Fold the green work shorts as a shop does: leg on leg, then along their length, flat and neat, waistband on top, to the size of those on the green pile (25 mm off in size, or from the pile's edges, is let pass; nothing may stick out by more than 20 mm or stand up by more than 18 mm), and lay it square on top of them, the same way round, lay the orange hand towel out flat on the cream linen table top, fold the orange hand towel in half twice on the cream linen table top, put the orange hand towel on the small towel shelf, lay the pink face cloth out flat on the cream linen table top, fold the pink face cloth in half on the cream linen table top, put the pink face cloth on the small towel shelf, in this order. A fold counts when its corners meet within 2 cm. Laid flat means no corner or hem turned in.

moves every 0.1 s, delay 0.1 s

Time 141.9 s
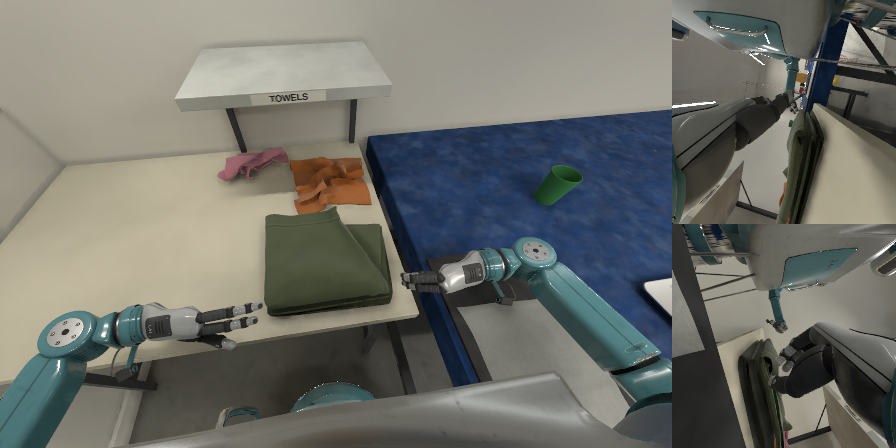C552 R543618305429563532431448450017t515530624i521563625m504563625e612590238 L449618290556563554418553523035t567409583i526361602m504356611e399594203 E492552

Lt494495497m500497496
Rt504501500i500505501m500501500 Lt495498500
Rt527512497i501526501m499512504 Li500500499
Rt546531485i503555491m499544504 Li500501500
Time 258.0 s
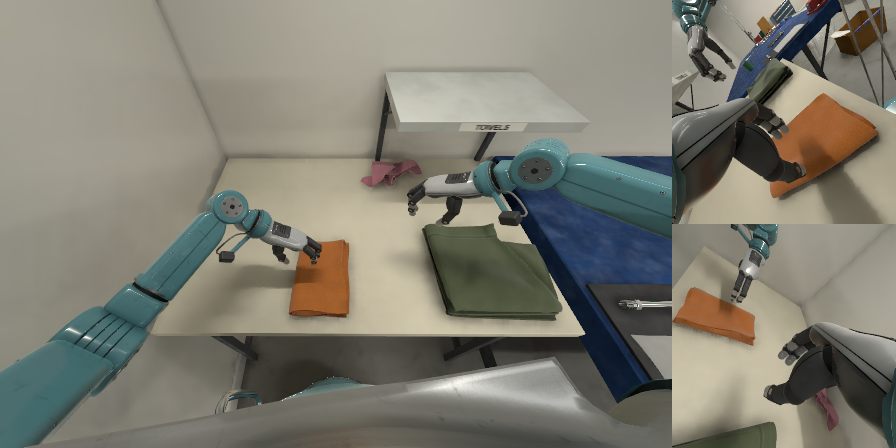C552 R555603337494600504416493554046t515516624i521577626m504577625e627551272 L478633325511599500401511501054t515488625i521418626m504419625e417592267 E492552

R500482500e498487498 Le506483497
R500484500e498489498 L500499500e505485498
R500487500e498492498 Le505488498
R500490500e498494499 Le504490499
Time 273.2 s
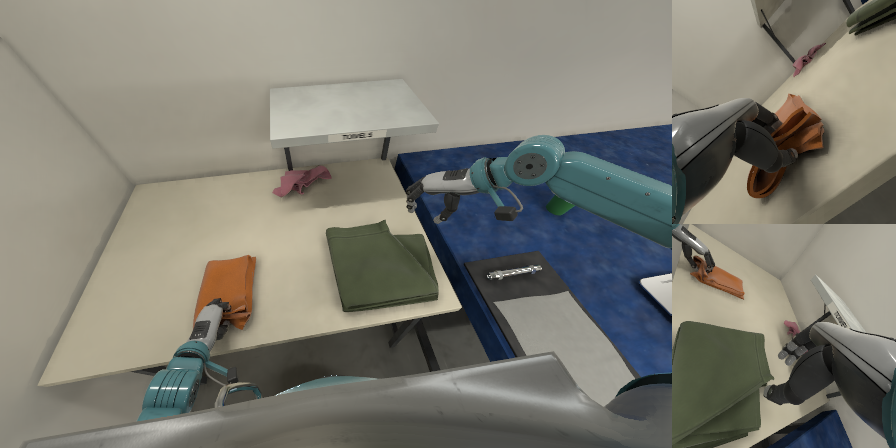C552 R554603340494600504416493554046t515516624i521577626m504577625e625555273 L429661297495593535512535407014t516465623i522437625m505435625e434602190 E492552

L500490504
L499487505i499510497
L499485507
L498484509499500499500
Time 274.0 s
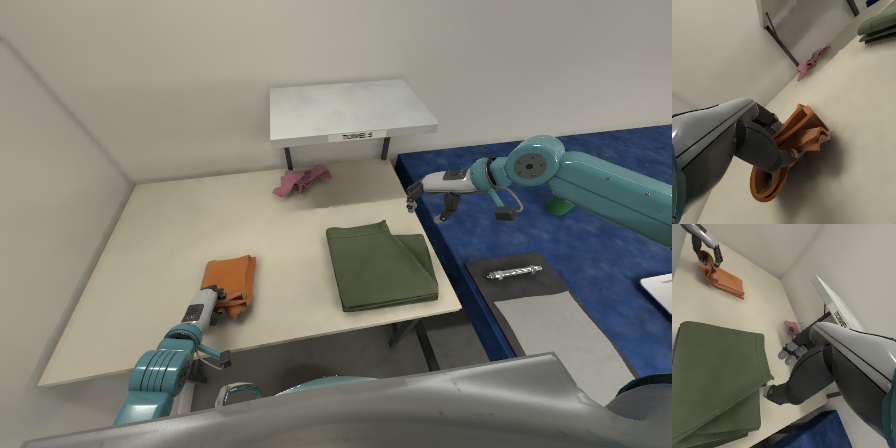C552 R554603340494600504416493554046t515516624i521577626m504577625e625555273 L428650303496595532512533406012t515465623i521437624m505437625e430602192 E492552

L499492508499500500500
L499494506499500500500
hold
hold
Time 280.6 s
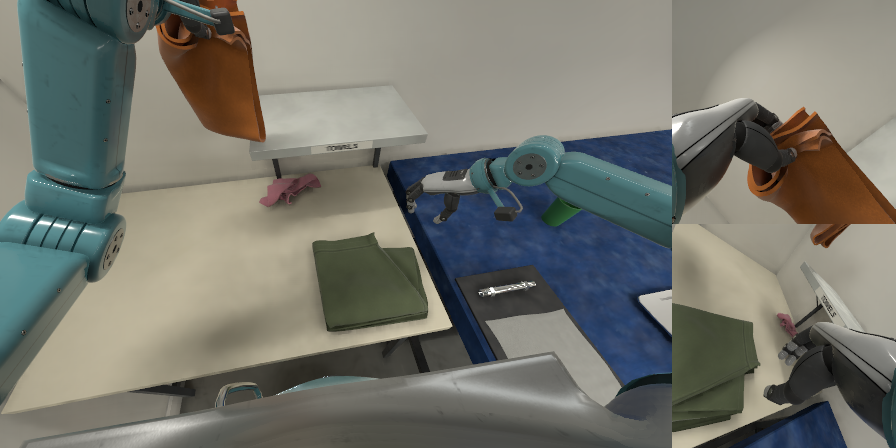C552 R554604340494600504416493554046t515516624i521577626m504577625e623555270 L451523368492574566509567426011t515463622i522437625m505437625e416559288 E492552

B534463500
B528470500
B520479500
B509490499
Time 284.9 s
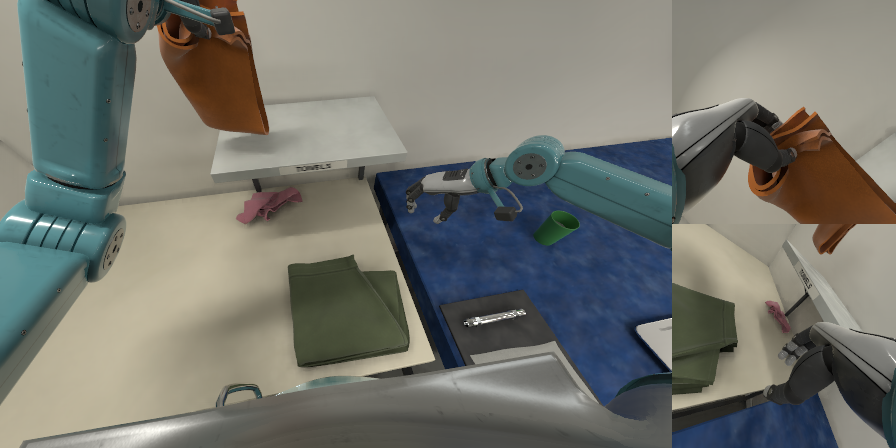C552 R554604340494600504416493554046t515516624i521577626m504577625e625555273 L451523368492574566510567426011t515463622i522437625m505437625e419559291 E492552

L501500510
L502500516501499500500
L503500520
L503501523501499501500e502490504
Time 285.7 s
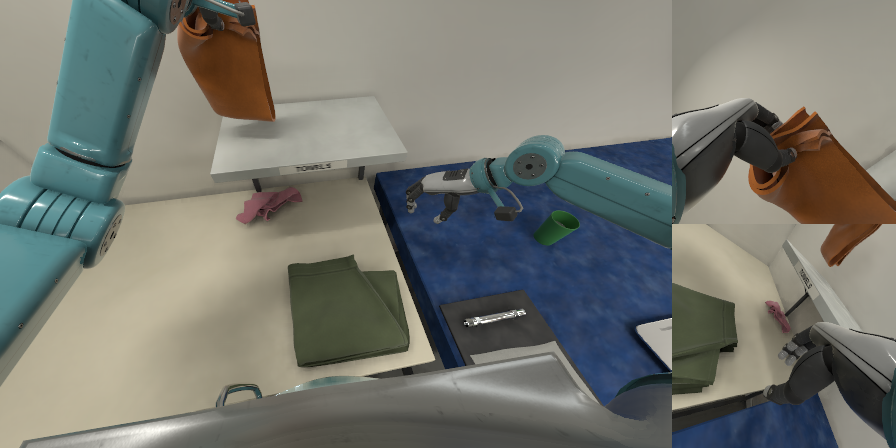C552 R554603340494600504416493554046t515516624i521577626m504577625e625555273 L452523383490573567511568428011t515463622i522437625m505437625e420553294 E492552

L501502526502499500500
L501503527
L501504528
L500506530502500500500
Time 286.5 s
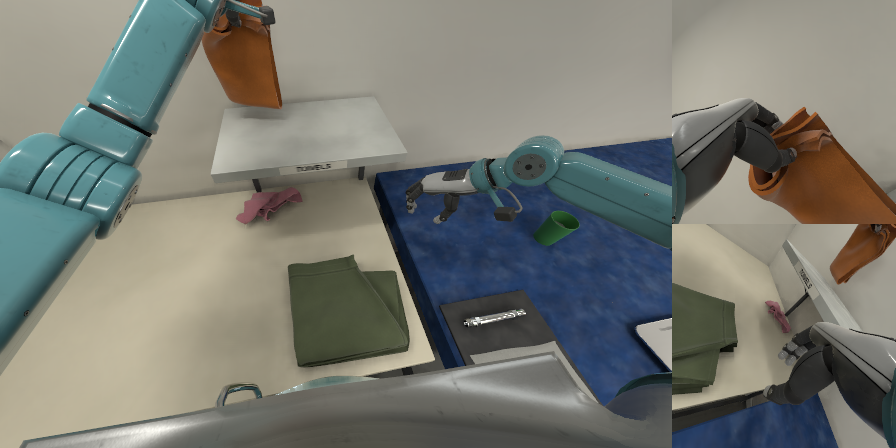C552 R554604340494600504416493554046t515516624i521577626m504577625e625555273 L452527405489572569512570429011t515463622i522437625m505437625e431543298 E492552

L501517500499500500500
L501521492498500499500
L501524487497500499500
L502524484496500499500
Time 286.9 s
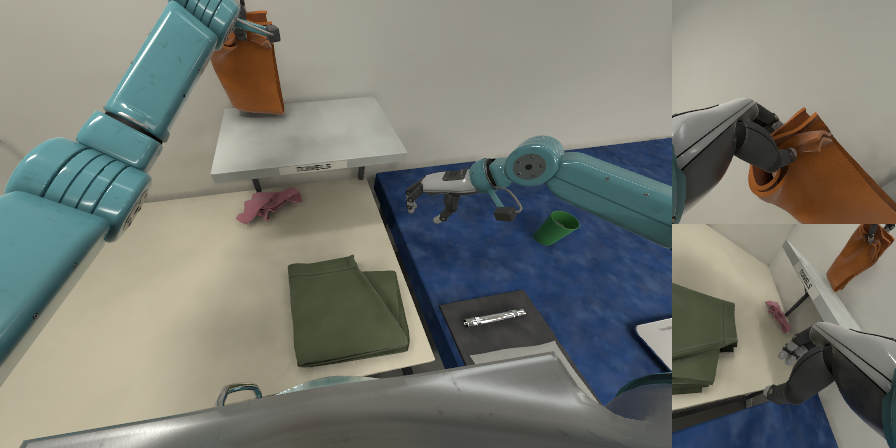C552 R554604340494600504416493554046t515516624i521577626m504577625e625555273 L453535408488573568512569428011t515463622i522437625m505437625e432546297 E492552

L502522484496500499500
L502520484496500499500
L503520484496500500500e490514494
L503520483496500500500
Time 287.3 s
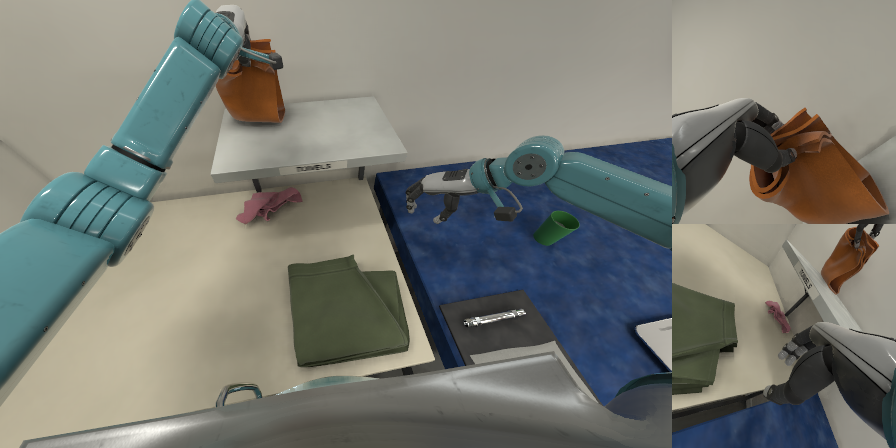C552 R554604340494600504416493554046t515516624i521577626m504577625e625555273 L454545401489576564513564425011t515463623i522437625m505437624e428555295 E492552

L503520482495500499500
L502520482495500499500
L502519483496500499500m500505499
L502520484496500499500
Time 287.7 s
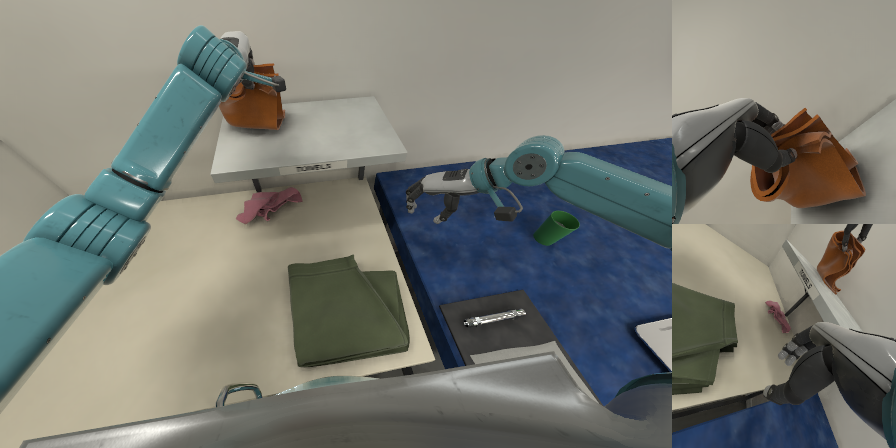C552 R554604340494600504416493554046t515516624i521577626m504577625e625555273 L455554393490580559514560421011t515464623i522438625m505437624e424561292 E492552

L502521484495500500500
L503521484495500500500t502485495
L503520485495500499500
L502519486495500499500
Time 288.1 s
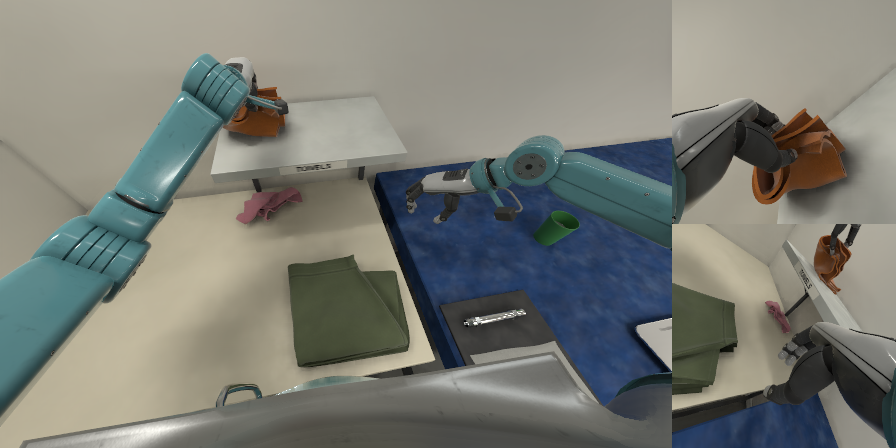C552 R554604340494600504416493554046t515516624i521577626m504577625e625555273 L456562386491584554514554417011t515465623i522438625m505438625e422568288 E492552

L501518488496500499500i499510497
L501514491497500499500
L501510493i499510497
L501505496498500500500m500504499
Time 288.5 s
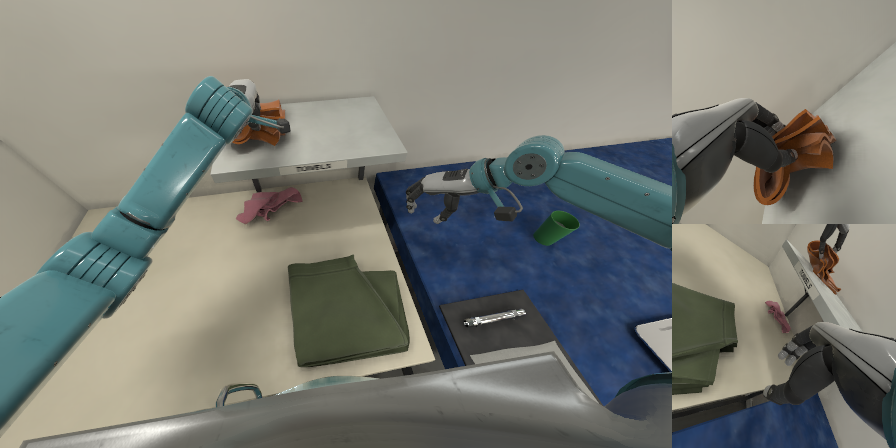C552 R554604340494600504416493554046t515516624i521577626m504577625e625555273 L456570381492587549515550414011t515465623i521439625m505438624e421572285 E492552

hold
hold
Li499510497
hold
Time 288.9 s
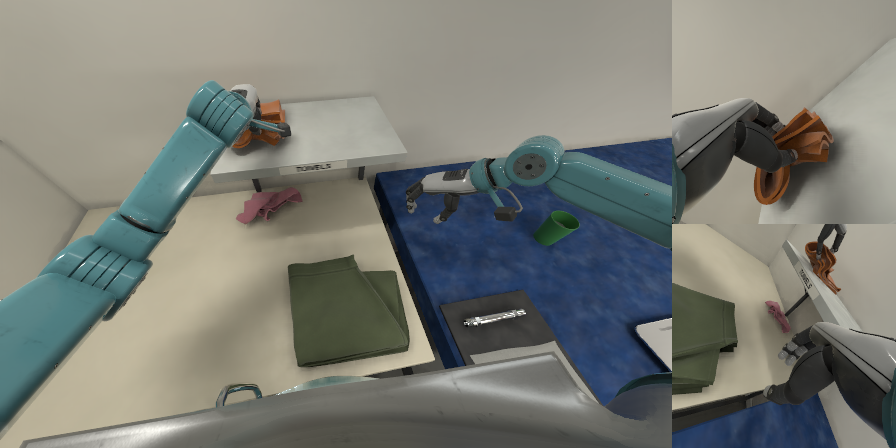C552 R554604340494600504416493554046t515516624i521577626m504577625e625555273 L457571380492588547515548414011t515465624i521439625m505439624e421573285 E492552

L500501499
L500503497t502483494m500504498
L500506494
L501509491499500500500
L502509490m500504499
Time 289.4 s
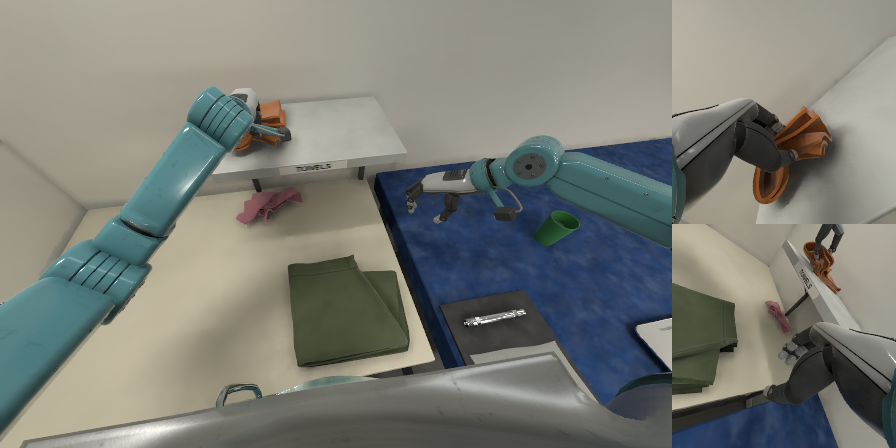C552 R554604340494600504416493554046t515516624i521577626m504577625e625555273 L457573378492588547515548414011t515465624i521439625m504439624e420574284 E492552

L502510490
L501509489499500500500
L501509489
L502507491
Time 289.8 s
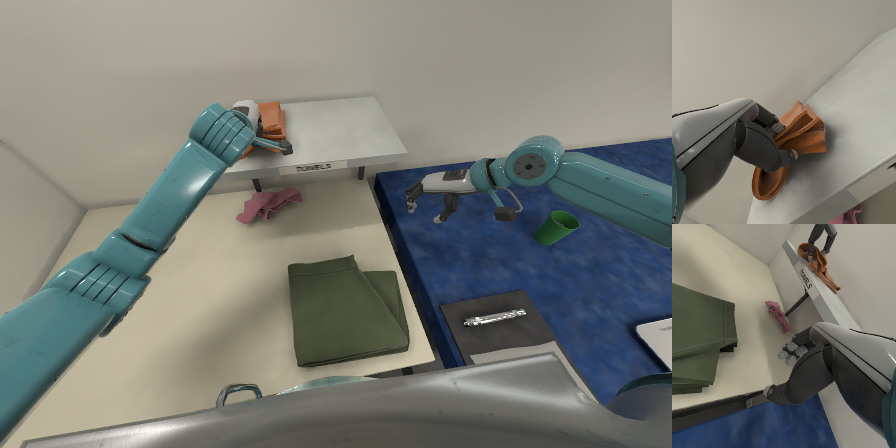C552 R554604340494600504416493554046t515516624i521577626m504577625e625555273 L457577374492588547515547413011t515465624i521439625m504439624e419577281 E492552

L501505493
L500503496
hold
hold
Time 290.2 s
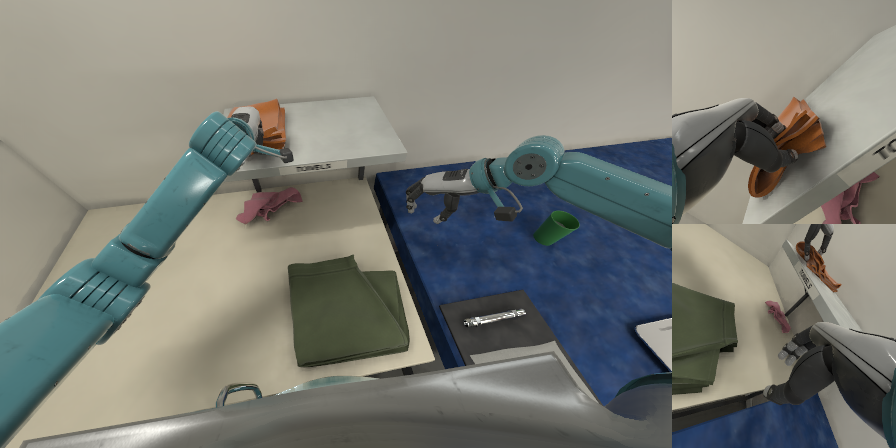C552 R554604340494600504416493554046t515516624i521577626m504577625e625555273 L458578371492588547514547413011t515465624i521439625m504439625e418579280 E492552

hold
L501501498497500499500t502488496i500506498m500502499
L501501497495500499500t501501499i500497499m500495500
L501500496494500499500t501512501i500489501m500489501
L501500495494500499500t500514501i500489501m500489501
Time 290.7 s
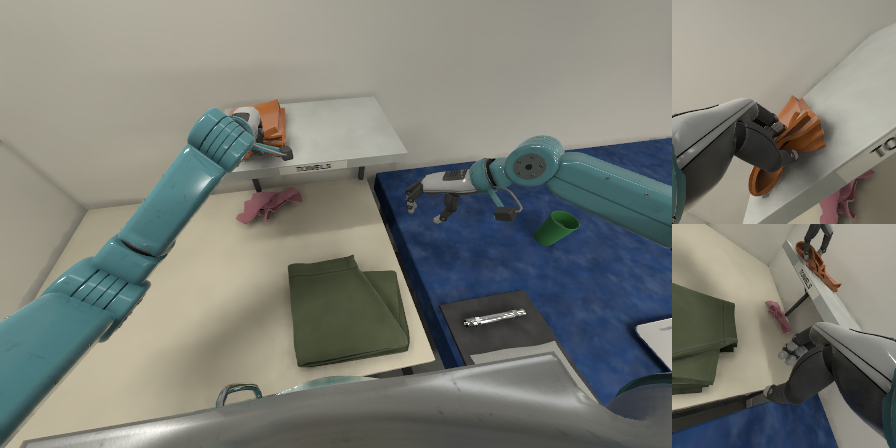C552 R554604340494600504416493554046t515516624i521577626m504577625e625555273 L458579370493590543515544411016t515467624i521436625m504435625e419579280 E492552

L502499496494500499500t500514501i500491501m500491501
L501499496495500499500t500507500i500494500m500494500
L501500496495500499500
L501500497496500499500t500503500m500501500
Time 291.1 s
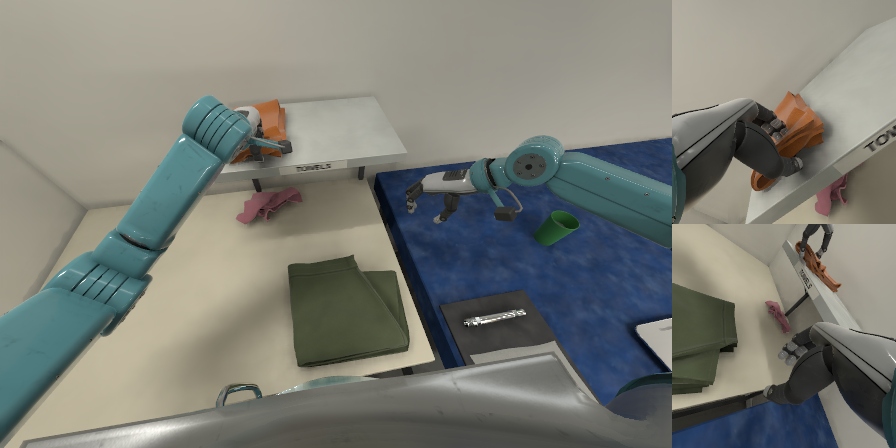C552 R554604340494600504416493554046t515516624i521577626m504577625e625555273 L458578367494593536516536408040t515479624i521425626m504424625e419577281 E492552

L501500498497500500500
L500500499498500500500t500501500m500504500
L500500500t500499500i501501499
Li501502499
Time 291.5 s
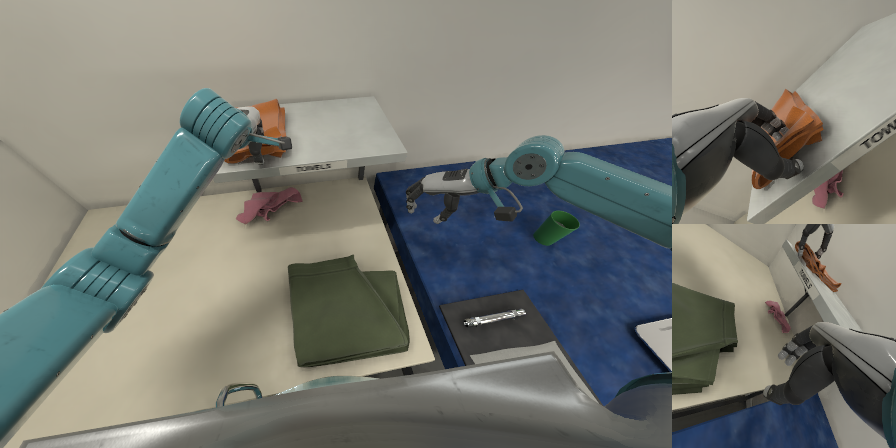C552 R554604340494600504416493554046t515516624i521577626m504577625e625555273 L458578367495595532516532407042t515481624i521424626m504425626e420576282 E492552

Lm500503499
Lt500499500i500502500
hold
Li500502500m499503499
hold
L500500499
L501500498498500500500i499501501m500501500
L501501495497500499500
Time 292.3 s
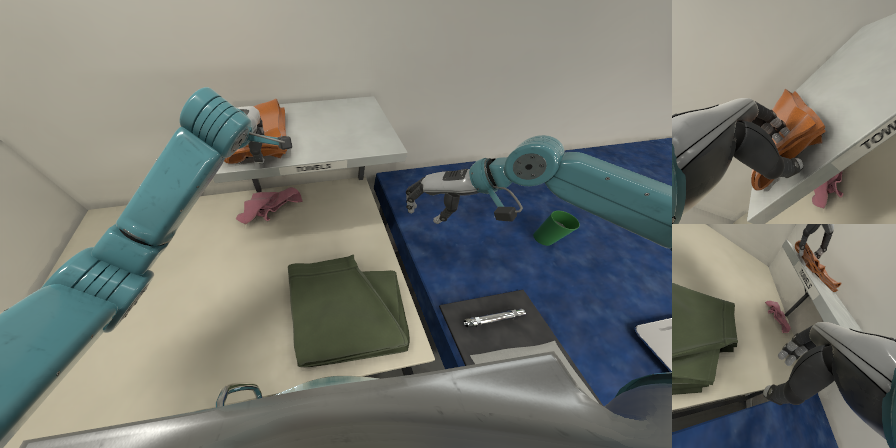C552 R554604340494600504416493554046t515516624i521577626m504577625e625555273 L459578367495595532516532407038t515480624i522427625m503428625e420576282 E492552

L502501493496500499500
L502501492495500499500m501501500
L503501492496500500500m501501500
L503501491
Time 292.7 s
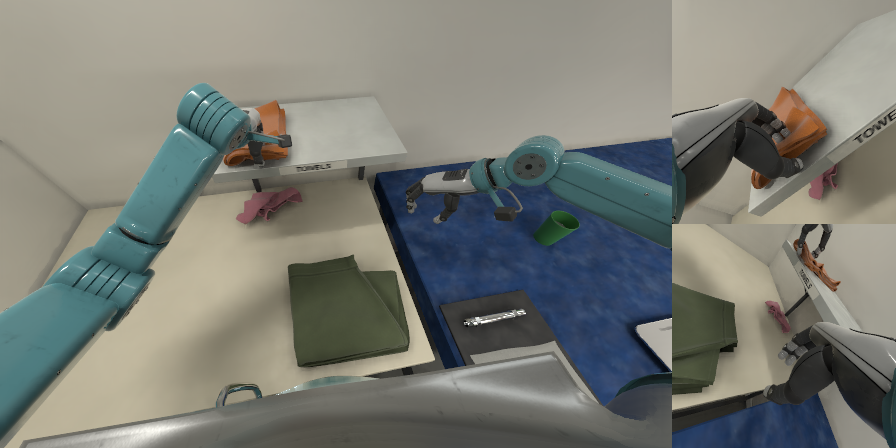C552 R554604340494600504416493554046t515516624i521577626m504577625e625555273 L459578364496596527516527405038t515480624i521427626m504427625e421576283 E492552

L504502491498500500500
L503502492m500501500
L502501495
L501501497i501501499
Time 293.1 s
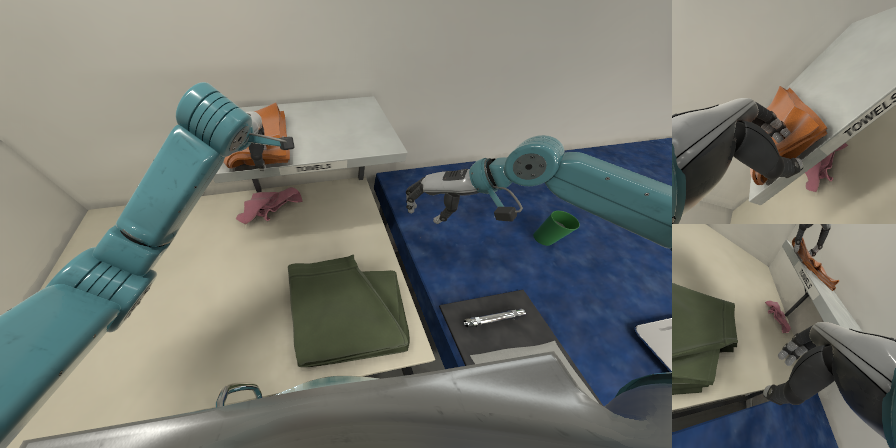C552 R554604340494600504416493554046t515516624i521577626m504577625e625555273 L461579360496597524516525404038t515480624i521427626m504426625e421577283 E492552

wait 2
Lm500503499
hold
L500501501
L500501503
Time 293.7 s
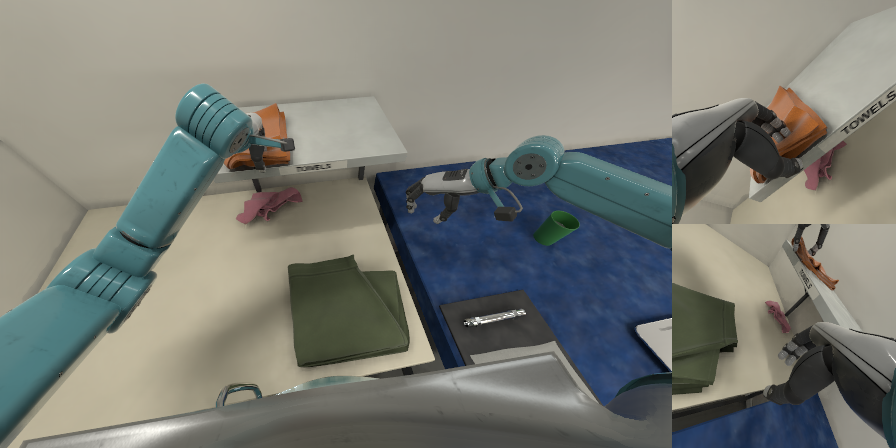C552 R554604340494600504416493554046t515516624i521577626m504577625e625555273 L461579359495597524516525404038t515480624i521427625m504426625e421577282 E492552

L500501505
L500501506
L499501508
L499501510i499499501
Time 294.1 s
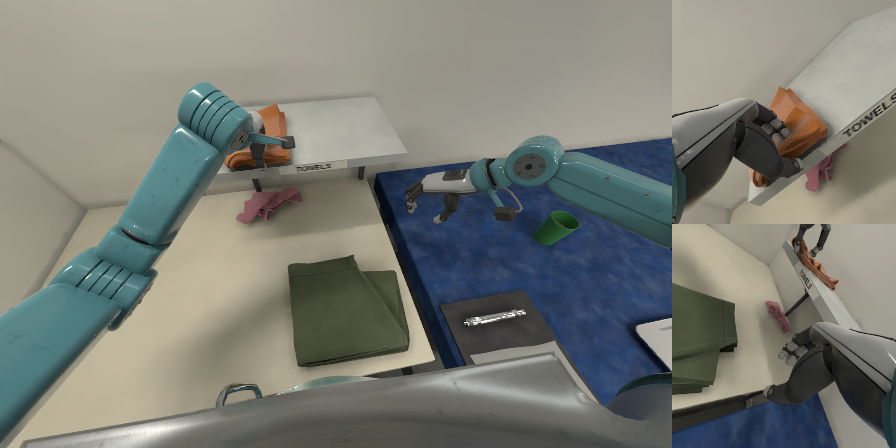C552 R554604340494600504416493554046t515516624i521577626m504577625e625555273 L461579361496597524516524404036t515480624i521429625m504429624e422576283 E492552

L499501510i499498501m500499501
L499500510m500498501
L499500510i500498500
L499501509i500498500m500497501
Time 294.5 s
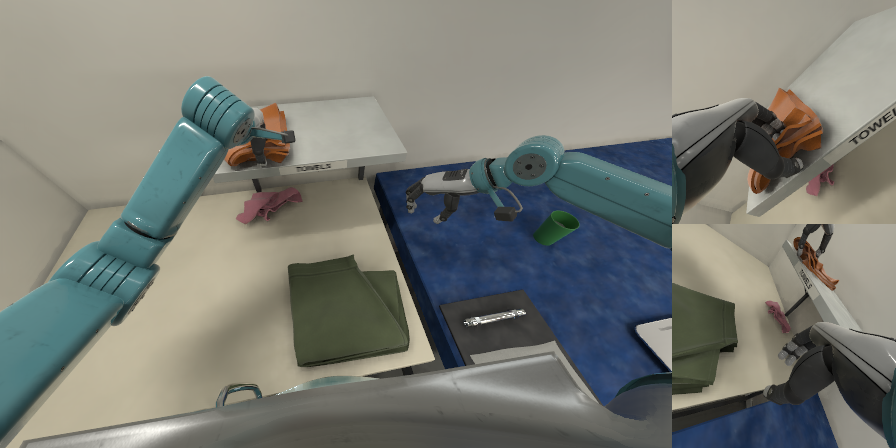C552 R554604340494600504416493554046t515516624i521577626m504577625e625555273 L460579365496597524516524404036t515480624i521428625m504429625e423575284 E492552

L499501507m500497501
L499501505m500497501
L500501504i501498500m500497501
L500500502m500497501
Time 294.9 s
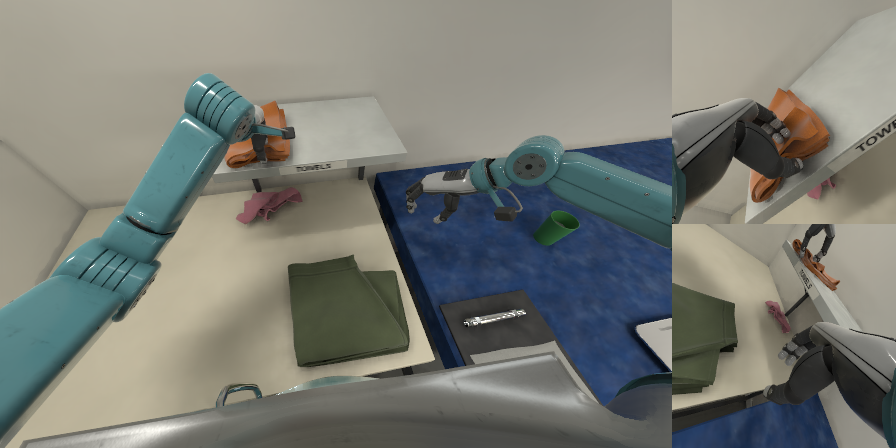C552 R554604340494600504416493554046t515516624i521577626m504577625e625555273 L460579368496597524516524404037t515480624i521427625m504428625e423574285 E492552

hold
Lm500497501
hold
Li500500501
L500501500e497498501
L501501498i500501500e495497501
L501500496e496498500
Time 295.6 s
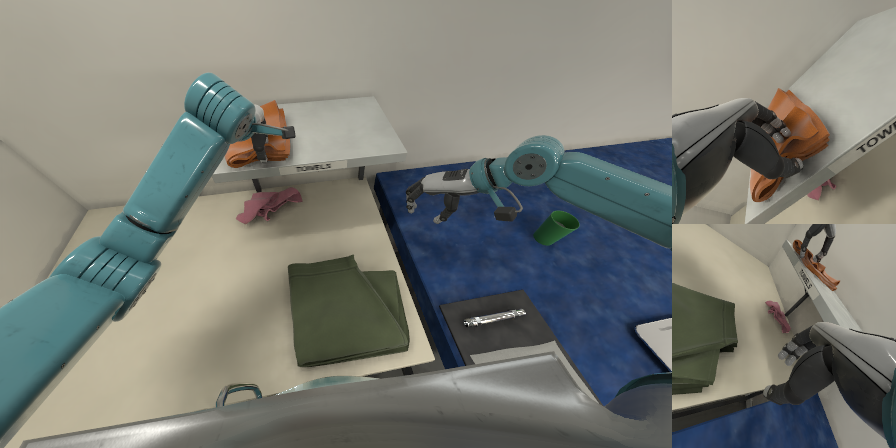C552 R554604340494600504416493554046t515516624i521577626m504577625e625555273 L460579368496597524516525404039t515480624i521425626m504426626e423574285 E492552

L501500495
L502501494i500502500
L502501494
L501501495m500501499
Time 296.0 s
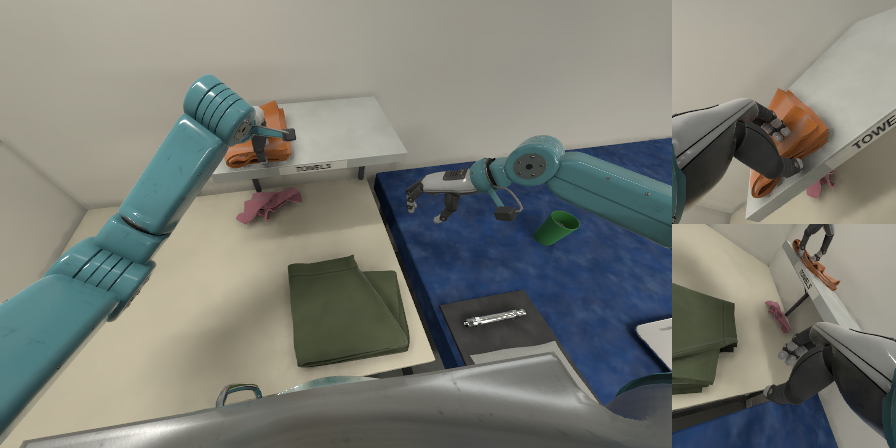C552 R554603340494600504416493554046t515516624i521577626m504577625e625555273 L461579366496597524516525404040t515480624i521426626m504424626e422574285 E492552

Lm500502499
L501500499i499502499m500503499
hold
hold
Lm500502500
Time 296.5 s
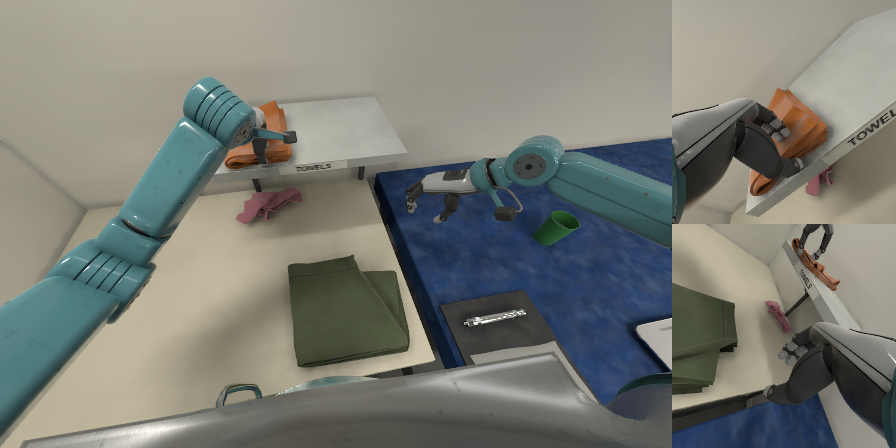C552 R554604340494600504416493554046t515516624i521577626m504577625e625555273 L461579364496597524516525404038t515480624i521428625m504426625e422574285 E492552

hold
L500498500m500502500
L500496499i501500500
L500493499i501499500
L500490499
L500489499m500499500
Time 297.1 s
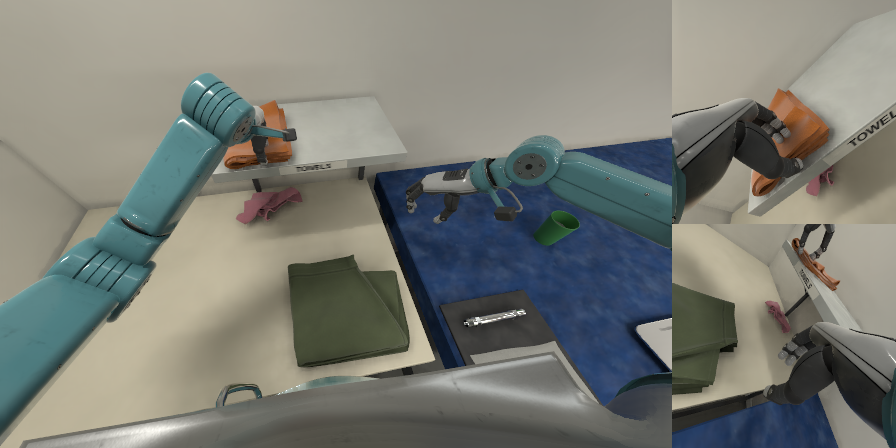C552 R554604340494600504416493554046t515516624i521577626m504577625e625555273 L461577364496597524516524404037t515480624i521428625m504427625e422573285 E492552

L500489499m500499500
L500490500
L500490500
L500492500
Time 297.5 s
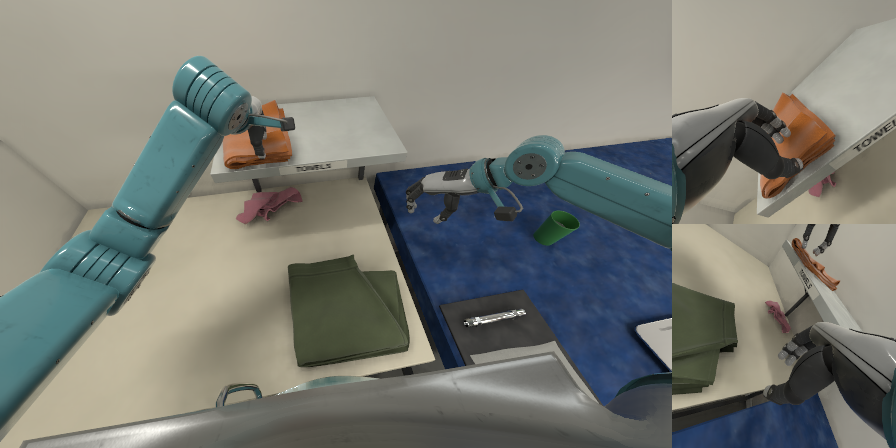C552 R554604340494600504416493554046t515516624i521577626m504577625e625555273 L461572364496597524516524404038t515480624i521427625m504427625e422571286 E492552

L500495499
hold
L500499500
hold
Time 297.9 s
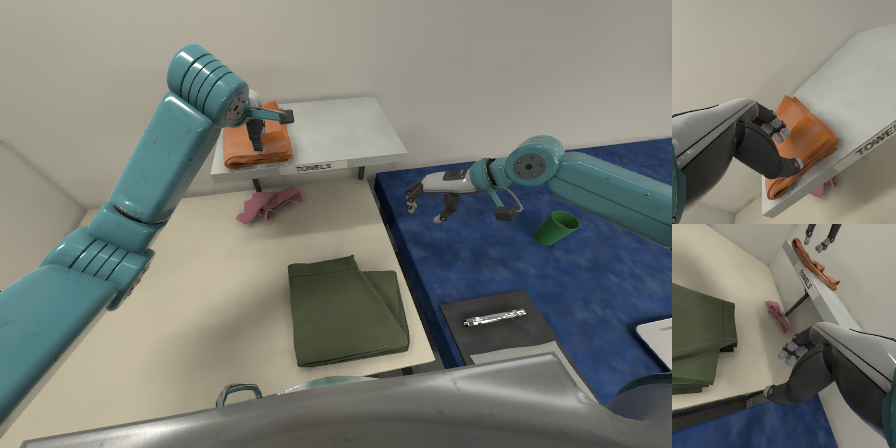C552 R554604340494600504416493554046t515516624i521577626m504577625e625555273 L461570363496597524516524404038t515480624i521427625m504427625e423570287 E492552

hold
L499499505t500497500i500502500m500504500e497495502
L499497510501501500500t500495500i500504500m500505500e494491503
L498495516502503500500m500505500e493487504
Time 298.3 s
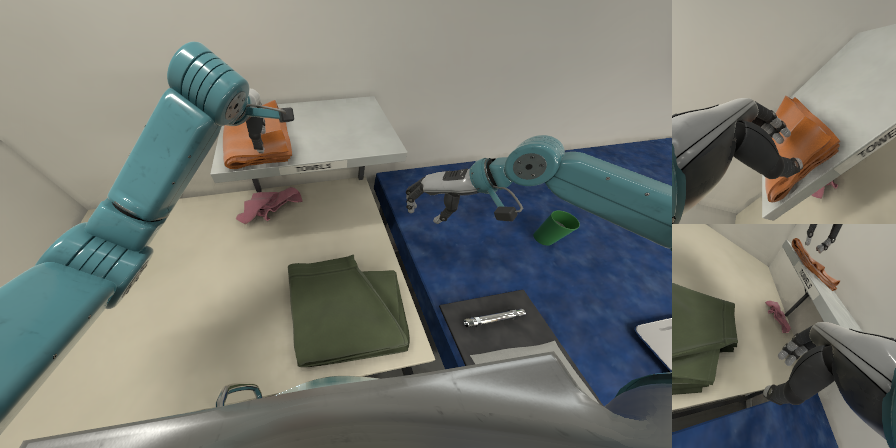C552 R554603340494600504416493554046t515516624i521577626m504577625e625555273 L461569365495597524516525404035t515479624i521428625m504429625e422569288 E492552

L498494520503504500500t500496500i500504500m500505500e496488504
L498493524504504500500t500496500i500504500m500505500
L498493527504504500500t500496500m500505500
L498494528504505500500t500496500i500504500m500505500
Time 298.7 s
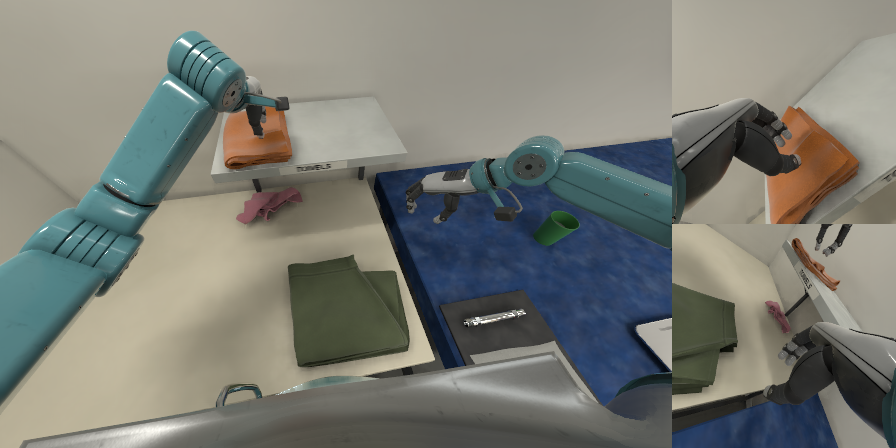C552 R554604340494600504416493554046t515516624i521577626m504577625e625555273 L460567374497596529511529405024t515473624i521433625m504435625e421564290 E492552

L497496528504505500500t500496500i500504500m500505500
L497498528504505500500t500496500m500505500
L498499529505505500500t500496500i500504500m500505500
L498500531504505500500t500496500i500504500m500505500
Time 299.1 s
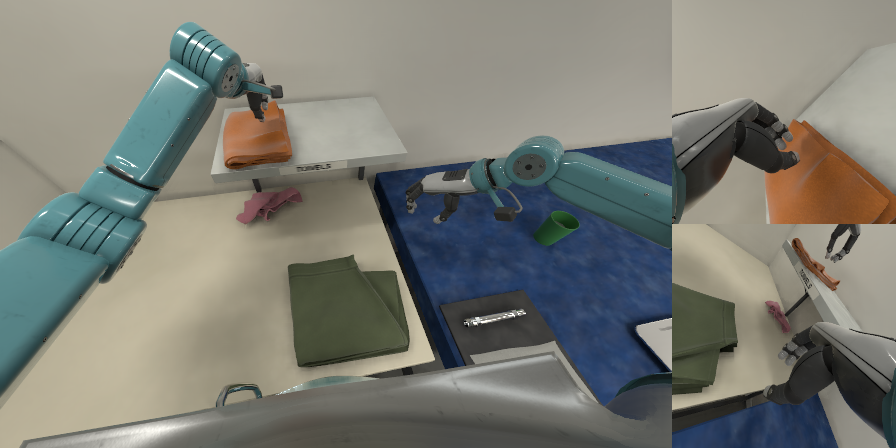C552 R554604340494600504416493554046t515516624i521577626m504577625e625555273 L459565387499594533504533406015t516469624i521437625m504441626e424560292 E492552

L497500532504505500500t499496500i500504500m500506500
L498501531504506500500t499496500i500504500m500506500
L499502528504506500500t500495500i500504500
L500503522503504500500t500495500i500504500
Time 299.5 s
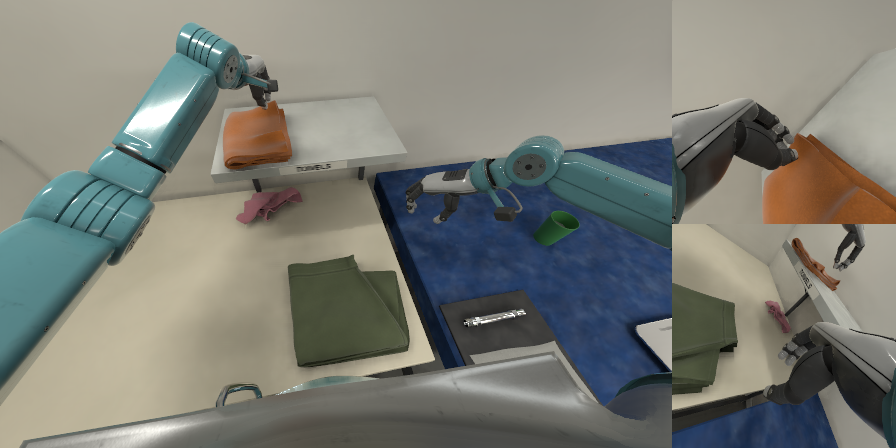C552 R554604340494600504416493554046t515516624i521577626m504577625e625555273 L459566400502593538496538408004t515464624i521442625m504448626e429554295 E492552

L501506516502502500500t500495500i500504500
L502510511502501500500t500495500i500504500
L502511507i500505500
L501508503t500497499i499502499m500502499
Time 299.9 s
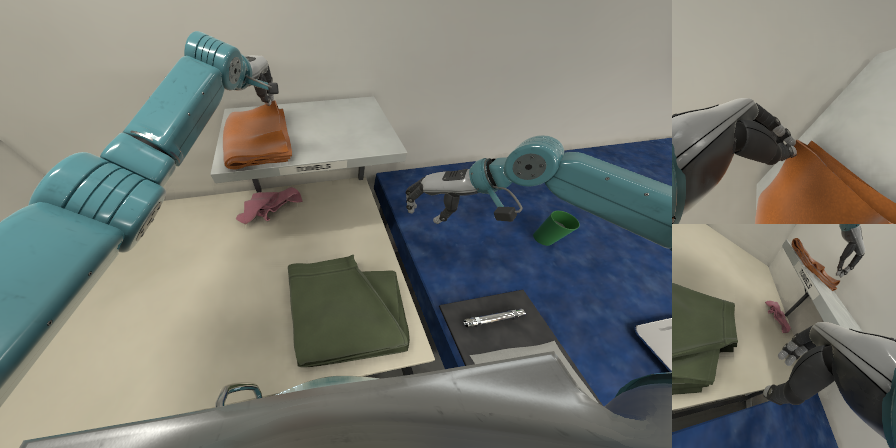C552 R554604340494600504416493554046t515516624i521577626m504577625e625555273 L459569407503591540493541409000t515459625i521446625m504449626e434549297 E492552

Lt501491496i499505497m500503498
Lt502484494i499509496m500505497
Lt502482493i499511496m500506497
Lt502483493
L500501501i499511495
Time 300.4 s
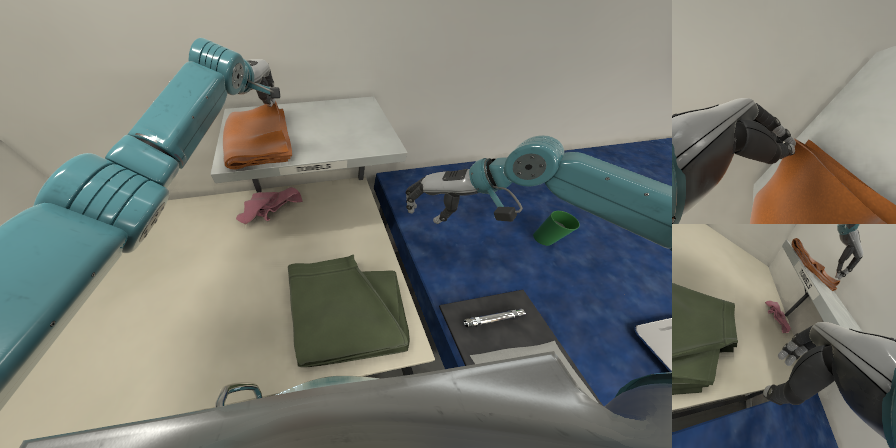C552 R554604340494600504416493554046t515516624i521577626m504577625e625555273 L459570407503591541493541409000t515455624i521447625m504451624e435549297 E492552

L500503501
L501504502m501504498
L501506503
L502506504
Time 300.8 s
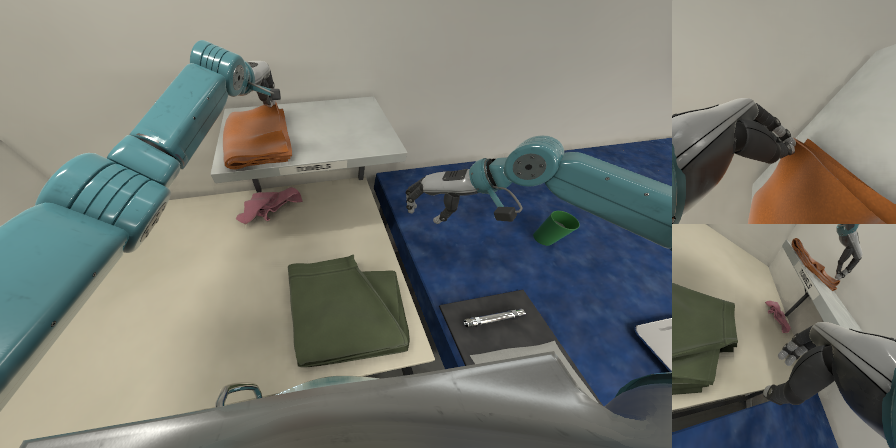C552 R554604340494600504416493554046t515516624i521577626m504577625e625555273 L459571407503591541493541409000t514455623i521448625m503451624e436549297 E492552

L503507504m501506498
L503508504
L503507505
L504506505m500506497
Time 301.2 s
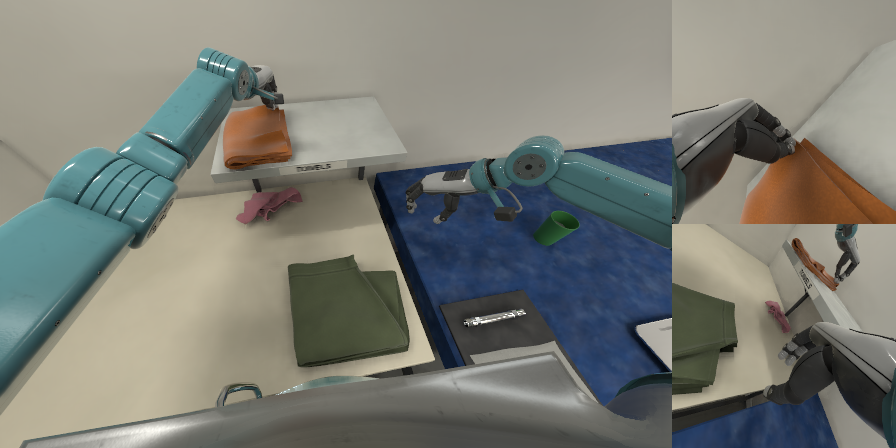C552 R554604340494600504416493554046t515516624i521577626m504577625e625555273 L460574409503591541493541409000t515455623i522448625m504452625e439548298 E492552

L503505504
L502505502
L502503502
L501502501
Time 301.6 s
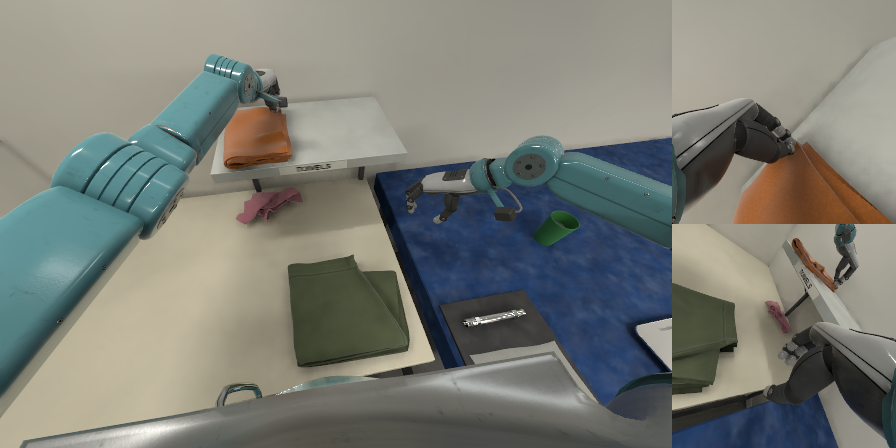C552 R554604340494600504416493554046t515516624i521577626m504577625e625555273 L462576411503591541493541409000t515455623i522448625m503453625e444544298 E492552

hold
hold
L500495500
L501489498
